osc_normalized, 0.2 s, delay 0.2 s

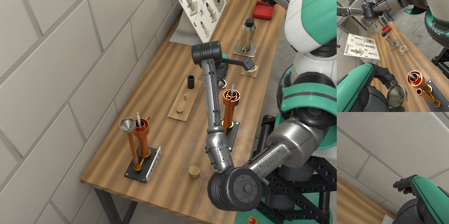R 564 -237 372, 0 0 -100, 100 0 0, 96, tips 15 -12 123, 21 106 124, 4 106 125, -13 107 122, -28 104 102. L 318 120 304, 0 0 -100, 1 100 0, 42, tips 15 -18 124, 23 -75 126, 6 -75 125, -10 -43 56, -22 -42 51. Camera 185 830 1009, 26 -59 -76, -94 -35 -5

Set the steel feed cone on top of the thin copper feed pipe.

[0.000, 0.000, 0.000, 0.000, 0.000, 0.000, -1.00, 0.000, 0.000, 0.000, 0.000, 0.000, 0.000, 0.000, 0.000, 0.000, 0.000, 0.000, 0.000, 0.000, 0.000, 0.000, -0.062, 0.000, -0.004, 0.003, 0.005, -0.105, 0.43, 0.000, 0.000, 0.000, 0.000, 0.000, 0.000, 0.000, 0.000, 0.000, 0.000, 0.000, 0.000, 0.000, 0.000, 0.000]
